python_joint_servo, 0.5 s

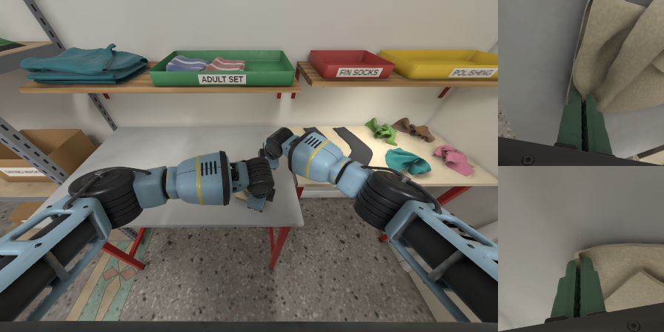R joints 97 9 -78 51 59 -58 -49, 720 -65 785, 43 17 -89, -90 -1 -44, 2. L joints 100 9 -91 87 58 -77 -29, 524 -41 786, 26 -9 -96, 90 -33 27, 3. Torso joints 393. Base. Head 0 46. Camera 200 0 1298, 70 0 -72, 0 -100 0
right.servo_j([1.700, 0.161, -1.357, 0.883, 1.028, -1.013, -0.856])
right.gripper.move(0.002)
left.servo_j([1.746, 0.149, -1.593, 1.511, 1.020, -1.351, -0.504])
left.gripper.move(0.003)
torso.move(0.393)
base.move(0.000, 0.000, 0.000)
head.move(0.002, 0.799)

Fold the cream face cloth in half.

right.servo_j([1.701, 0.160, -1.357, 0.881, 1.030, -1.015, -0.858])
right.gripper.move(0.000)
left.servo_j([1.729, 0.181, -1.618, 1.587, 0.894, -1.304, -0.423])
left.gripper.move(0.000)
head.move(0.002, 0.800)
